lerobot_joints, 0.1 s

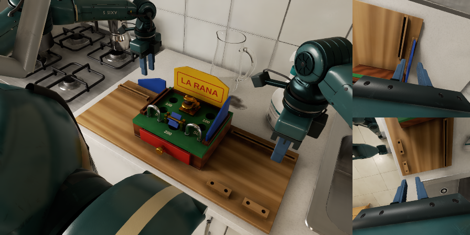R joints 93 63 -80 114 97 -101 -39, 405 -281 1119, 0 0 -100, 100 0 0, 22. L joints 95 26 -107 56 -78 81 -62, 607 224 1023, 0 0 -100, 100 0 0, 30. Torso joints 480. Base. Camera 18 -277 1515, 61 39 -69, 55 -83 2
{"right_j1.pos": 93.0, "right_j2.pos": 63.4, "right_j3.pos": -79.7, "right_j4.pos": 113.8, "right_j5.pos": 96.6, "right_j6.pos": -101.4, "right_j7.pos": -38.8, "right_grip.pos": 20, "left_j1.pos": 95.1, "left_j2.pos": 26.0, "left_j3.pos": -106.6, "left_j4.pos": 56.0, "left_j5.pos": -78.0, "left_j6.pos": 80.8, "left_j7.pos": -61.6, "left_grip.pos": 27, "t1.pos": 479.8, "forward.pos": 0.0, "left.pos": 0.0, "turn_left.pos": 0.0}

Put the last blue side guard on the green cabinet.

{"right_j1.pos": 93.0, "right_j2.pos": 63.4, "right_j3.pos": -79.7, "right_j4.pos": 113.7, "right_j5.pos": 96.7, "right_j6.pos": -101.4, "right_j7.pos": -38.8, "right_grip.pos": 20, "left_j1.pos": 94.7, "left_j2.pos": 26.0, "left_j3.pos": -106.7, "left_j4.pos": 56.0, "left_j5.pos": -78.2, "left_j6.pos": 80.4, "left_j7.pos": -61.5, "left_grip.pos": 27, "t1.pos": 479.7, "forward.pos": -0.1, "left.pos": 0.0, "turn_left.pos": 0.0}
